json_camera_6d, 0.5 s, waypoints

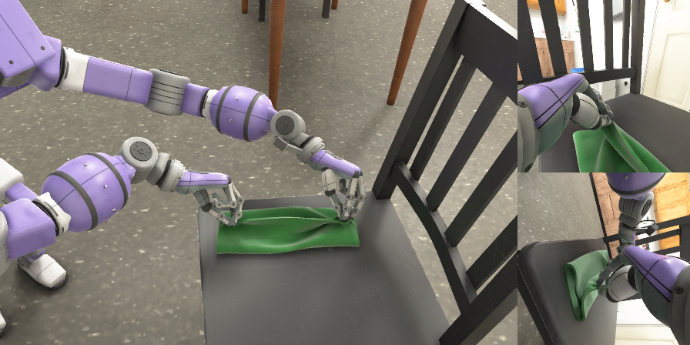R -60 96 906, 44 87 22, 84 -48 24, 0, tips 15 45 122, 24 58 126, 6 51 123, -10 43 56. L 181 83 918, 13 99 3, -93 11 35, 0, tips 15 -38 125, 23 -45 124, 7 -52 126, -10 -43 56. Camera 1221, 2 -71 -70
{"right": {"position": [-0.060, 0.096, 0.906], "rotation": [-0.318, -0.081, 0.945, 0.842, -0.482, 0.242], "gripper": 0.000, "thumb": [0.015, 0.045, 0.122], "index": [0.024, 0.058, 0.126], "middle": [0.006, 0.051, 0.123], "ring": [-0.010, 0.043, 0.056]}, "left": {"position": [0.181, 0.083, 0.918], "rotation": [-0.343, 0.072, -0.937, -0.930, 0.114, 0.349], "gripper": 0.000, "thumb": [0.015, -0.038, 0.125], "index": [0.023, -0.045, 0.124], "middle": [0.007, -0.052, 0.126], "ring": [-0.010, -0.043, 0.056]}}

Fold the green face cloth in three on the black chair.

{"right": {"position": [-0.076, 0.093, 0.934], "rotation": [-0.319, -0.074, 0.945, 0.839, -0.485, 0.245], "gripper": 0.000, "thumb": [0.015, 0.040, 0.123], "index": [0.023, 0.056, 0.125], "middle": [0.007, 0.056, 0.124], "ring": [-0.010, 0.041, 0.062]}, "left": {"position": [0.200, 0.083, 0.951], "rotation": [-0.345, 0.070, -0.936, -0.930, 0.111, 0.351], "gripper": 0.000, "thumb": [0.015, -0.039, 0.124], "index": [0.024, -0.054, 0.125], "middle": [0.006, -0.055, 0.125], "ring": [-0.010, -0.042, 0.061]}}
